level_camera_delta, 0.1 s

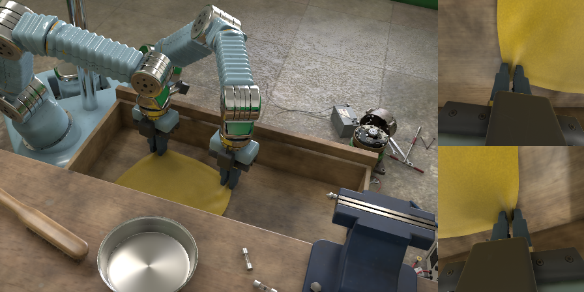R -85 826 841, 4 100 7, -87 0 49, 11. L 83 827 747, -1 100 0, -87 0 48, 11. Camera 1563, 5 69 72, 100 -7 0

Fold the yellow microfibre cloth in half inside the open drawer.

R503500498500500500495 L497501501500500499495
